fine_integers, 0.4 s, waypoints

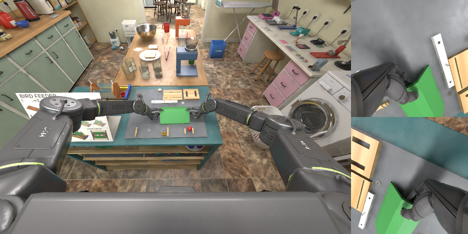R 605 -89 62, 32 89 -32, 1 -34 -94, 14, tips 12 21 105, 13 58 106, 6 37 62, -8 33 56, -17 33 50. L 600 98 60, 36 -87 -32, 2 -34 94, 14, tips 13 -21 105, 13 -58 106, 5 -37 63, -8 -34 56, -18 -33 50. Base. Head 0 55. Camera 127 0 679, 57 0 -82, 0 -100 0
60485,-8922,6197,-18977,2089,-3173,1373,1241,2098,10464,1262,5764,10552,562,3699,6201,-836,3349,5584,-1747,3273,4975,59976,9759,5957,18972,2669,3452,1354,1292,-2114,10452,1260,-5797,10555,533,-3657,6260,-837,-3382,5603,-1833,-3269,5048,0,0,0,-24,9605

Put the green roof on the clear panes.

60425,-8929,6196,-18977,2090,-3174,1042,1241,2498,10464,1262,5364,10552,560,3705,6198,-870,3359,5570,-1786,3215,4996,59883,9622,5943,18971,2672,3448,1081,1292,-2414,10452,1260,-5398,10555,526,-3658,6246,-825,-3387,5556,-1737,-3246,4988,1,-1,-1,-31,9604
